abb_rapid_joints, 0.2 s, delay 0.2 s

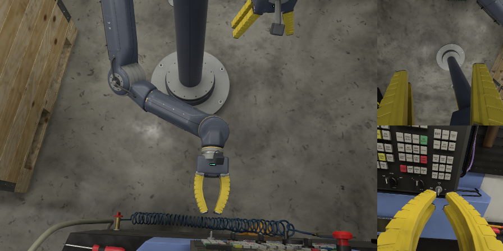R joints 45 14 -49 80 -22 -73 -84, 851 -175 1031, 95 -31 0, -31 -95 0, 17. L joints 102 27 -76 119 -116 126 -141, 440 74 1204, 0 0 -100, -19 -98 0, 110. Camera 852 -236 1873, -29 8 -95, 26 97 0
T_ROB_R: MoveAbsJ [45.2,13.9,-48.7,79.7,-21.9,-73.5,-83.6], vmax, fine, tool0;
T_ROB_R: g_MoveTo 16.6;
T_ROB_L: MoveAbsJ [101.8,27.0,-76.4,118.9,-115.7,126.0,-140.6], vmax, fine, tool0;
T_ROB_L: g_MoveTo 110.1;

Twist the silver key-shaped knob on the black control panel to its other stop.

T_ROB_R: MoveAbsJ [50.2,12.6,-50.3,67.5,-24.7,-65.4,-80.3], vmax, fine, tool0;
T_ROB_R: g_MoveTo 15.1;
